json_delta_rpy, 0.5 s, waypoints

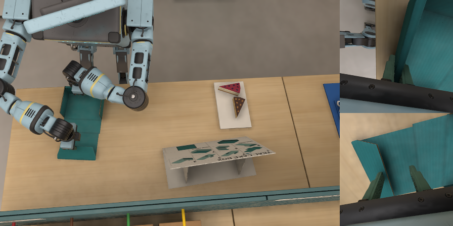R 536 -45 784, -6 0 -100, -100 1 6, 56. L 271 -43 765, -1 -1 -100, 100 -1 -1, 9. Base. Camera 904 338 2090, -37 4 -93, -2 100 5

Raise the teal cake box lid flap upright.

{"right": {"position": {"x": 30.6, "y": -0.6, "z": 21.5}, "rotation": {"roll": 0.2, "pitch": -0.1, "yaw": 0.1}, "grip": 0.40}, "left": {"position": {"x": 0.4, "y": 0.4, "z": -1.0}, "rotation": {"roll": 0.6, "pitch": -0.3, "yaw": 0.2}, "grip": 0.00}, "base": {"forward": 0.3, "left": 0.5, "turn_left": 0.0}}
